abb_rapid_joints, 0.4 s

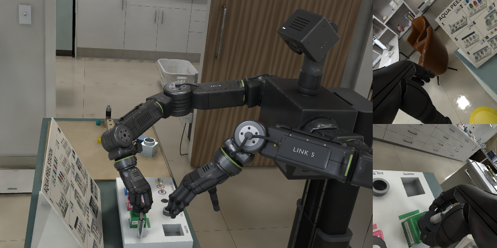R joints 83 8 -96 57 126 -73 -83, 524 51 99, 0 0 -100, -55 83 0, 34, tips 13 16 104, 20 63 106, 6 63 105, -9 34 55, -18 33 50. L joints -3 105 15 124 85 -62 42, 454 345 289, 0 0 -100, -100 0 0, 81, tips 13 10 103, 18 -89 104, 3 -90 105, -11 -90 102, -24 -88 86. Torso joints 785. Base. Camera 709 1143 836, -24 -89 -39, -97 21 11
T_ROB_R: MoveAbsJ [83.3,8.0,-96.0,56.8,125.7,-72.8,-83.1], vmax, fine, tool0;
T_ROB_R: g_MoveTo 34.4;
T_ROB_R: Set_thumb [12.6,15.8,104.3];
T_ROB_R: Set_index [20.0,62.9,105.8];
T_ROB_R: Set_middle [5.6,62.6,105.4];
T_ROB_R: Set_ring [-8.7,34.2,55.2];
T_ROB_R: Set_little [-18.1,32.8,50.2];
T_ROB_L: MoveAbsJ [-2.6,104.9,14.9,123.6,85.5,-62.4,41.8], vmax, fine, tool0;
T_ROB_L: g_MoveTo 80.6;
T_ROB_L: Set_thumb [12.6,10.3,103.3];
T_ROB_L: Set_index [17.7,-89.0,104.3];
T_ROB_L: Set_middle [3.3,-89.5,105.3];
T_ROB_L: Set_ring [-10.6,-90.1,102.1];
T_ROB_L: Set_little [-23.6,-87.9,85.7];
Set_torso [784.6];
Set_base [0.0,0.0,0.0];

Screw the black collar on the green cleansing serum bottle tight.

T_ROB_R: MoveAbsJ [83.3,6.5,-95.9,54.2,125.8,-75.8,-87.3], vmax, fine, tool0;
T_ROB_R: g_MoveTo 12.9;
T_ROB_R: Set_thumb [13.5,31.6,101.7];
T_ROB_R: Set_index [19.2,55.1,104.0];
T_ROB_R: Set_middle [4.6,55.7,103.6];
T_ROB_R: Set_ring [-8.7,34.2,52.2];
T_ROB_R: Set_little [-17.2,32.6,48.3];
Set_base [0.1,0.2,0.0];
